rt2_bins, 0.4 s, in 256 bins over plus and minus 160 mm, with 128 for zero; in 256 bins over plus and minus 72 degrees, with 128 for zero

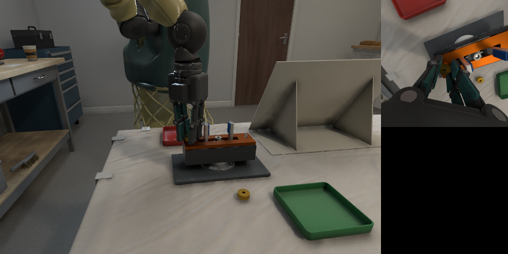R 667 -290 107, 0 1 -100, 86 51 0, 21. Base. Camera 1126 -552 334, -80 47 -37, 51 86 -1

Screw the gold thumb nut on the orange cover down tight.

0 128 128 128 127 128 113 226 128 128 128
